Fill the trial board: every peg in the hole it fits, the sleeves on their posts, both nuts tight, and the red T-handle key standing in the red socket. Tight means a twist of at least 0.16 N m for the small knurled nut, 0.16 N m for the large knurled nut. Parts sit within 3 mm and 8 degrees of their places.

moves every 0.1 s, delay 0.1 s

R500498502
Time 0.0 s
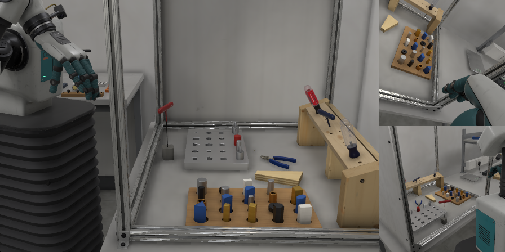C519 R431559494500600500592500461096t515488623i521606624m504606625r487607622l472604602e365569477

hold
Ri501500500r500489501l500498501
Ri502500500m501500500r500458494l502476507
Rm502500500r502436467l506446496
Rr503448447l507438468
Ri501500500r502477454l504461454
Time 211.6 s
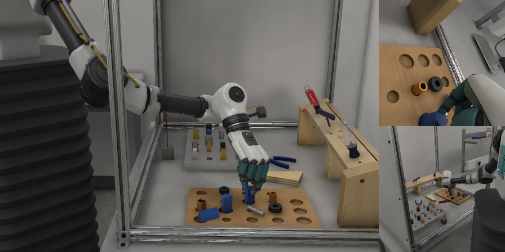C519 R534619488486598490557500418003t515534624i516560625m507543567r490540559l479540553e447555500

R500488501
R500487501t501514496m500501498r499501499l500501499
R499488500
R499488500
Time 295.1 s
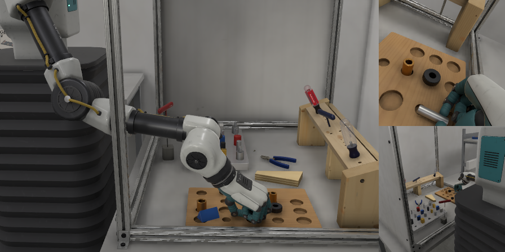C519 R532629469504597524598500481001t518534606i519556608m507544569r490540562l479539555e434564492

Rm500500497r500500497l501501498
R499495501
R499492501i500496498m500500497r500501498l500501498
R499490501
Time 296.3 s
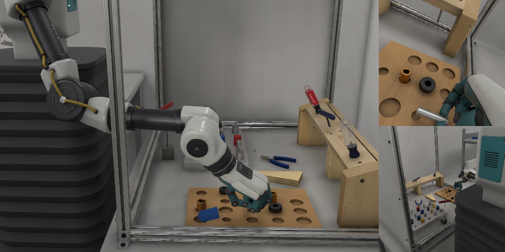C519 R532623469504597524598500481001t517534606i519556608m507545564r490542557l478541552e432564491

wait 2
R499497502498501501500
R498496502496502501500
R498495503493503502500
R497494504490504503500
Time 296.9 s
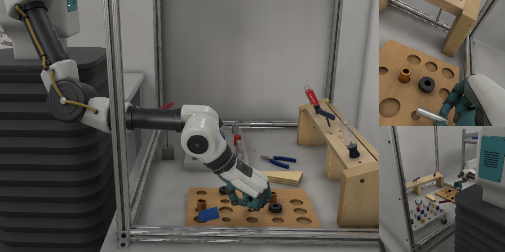C519 R531622468503598518598501478001t517534606i519556608m507545564r490542557l478541552e431565493

R497493505487506504500
R496493505485507504500
R496492505485506504500
R497492504486506504500
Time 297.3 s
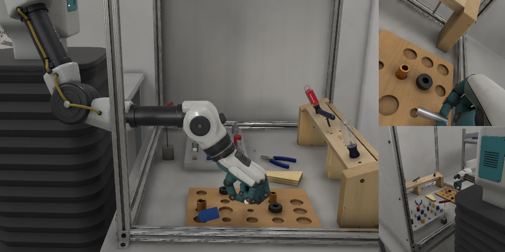C519 R530620469498600498595501470001t517534606i519556608m507545564r490542557l478541552e431568501

R498493504487506503500
R498494504489505503500
R498495503492503502500
R498496502494502502500
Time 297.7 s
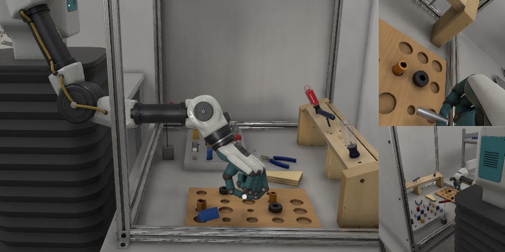C519 R529618470493598483593500463001t517534606i519556608m507545564r490542557l478541552e432569508

hold
hold
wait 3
R499498500
R498498498 B500500502
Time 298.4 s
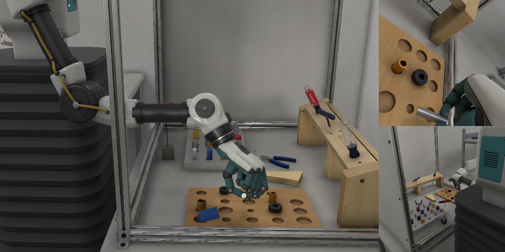C519 R529618470492598481593500462001t517534606i519556608m507545564r490542557l478541552e433569509

R496498497500501500500 B500500504
R495498495500502500500 B500500506
R493498493 B500500508
R492497491500502499500 B500500511
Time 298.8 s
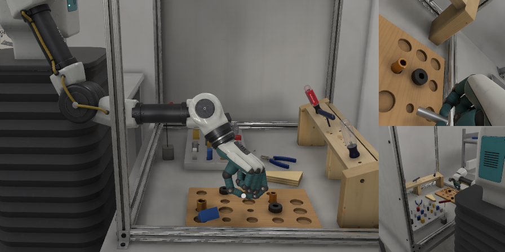C519 R529618470492598481592500462001t517534606i519556608m507545564r490542557l478541552e432570508

R490498489500503500500 B500500513
R489499487500503500500 B500501514
R489498486500503500500 B500501515
R487498485500504500500 B500500517
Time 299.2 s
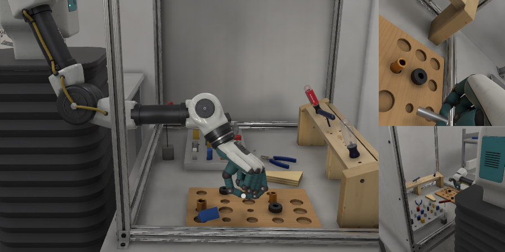C519 R528618469492598481593500462001t517534606i519556608m507545564r490542557l478541552e431570505

R486498483500504500500 B500500519
R485498482500504500500 B500501521
R485498481499504500500 B500501522
R484498481499505500500 B500500522
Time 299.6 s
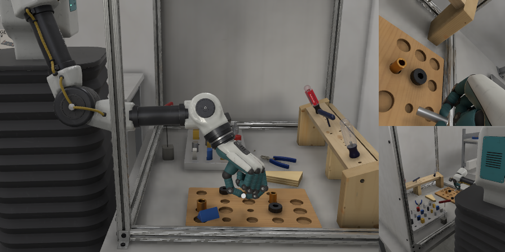C519 R528618470492598481593500462001t517534606i519556608m507545564r490542557l478541552e431571501

R483498479500505500500 B500500523
R482498478500505500500 B500501524
R482498478500505500500 B500501524
R483498479500505500500 B501500524
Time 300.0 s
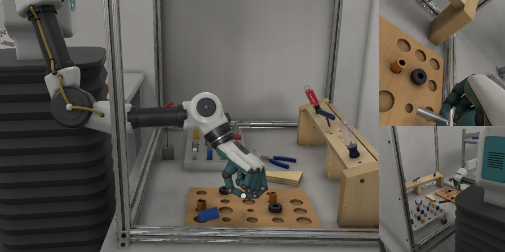C519 R528618470492598481592500462001t517534606i519556608m507545564r490542557l478541552e429570496

R483498479500505500500t501502500 B501500524
R484499479500505500500t500501500i500497498m500500502r500500501l500500501 B500501524
R484499479500504500500r500499502 B500501524
R483498480500504500500m500499503l500499502 B500500523
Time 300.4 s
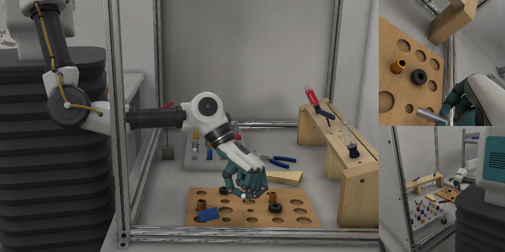C519 R529618470492598481592500462001t518534607i519556608m507545565r490542558l478541553e429568490

R484497480500505500500 B500500522
R485498481500505501500 B500501521
R486498482500504500500 B500501520
R487499484500503500500 B500500519
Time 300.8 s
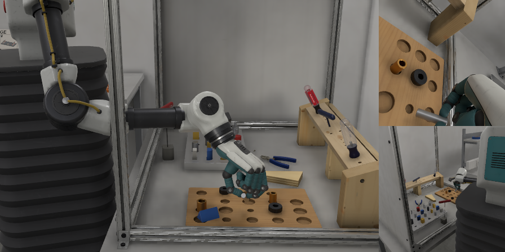C519 R529618470492598481592500462001t518534607i519556608m507544567r490541559l478540554e429565484

R488498485500503500500 B500500517
R489498486499503500500 B500500516
R490499488500503500500 B500500514
R492498490500503500500 B500500512
